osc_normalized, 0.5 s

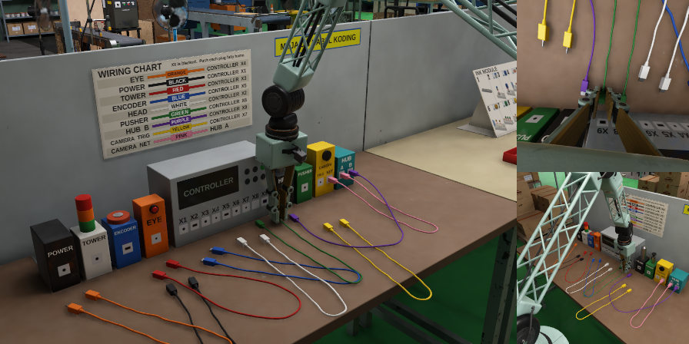R 195 -790 885, -1 -7 -100, 100 -9 0, 15. Base. Camera 1041 232 1540, -56 -74 -37, -79 61 -2

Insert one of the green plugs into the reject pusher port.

[-0.377, -0.006, 0.363, 0.001, -0.005, 0.058, 1.00, 0.000, 0.000, 0.000]
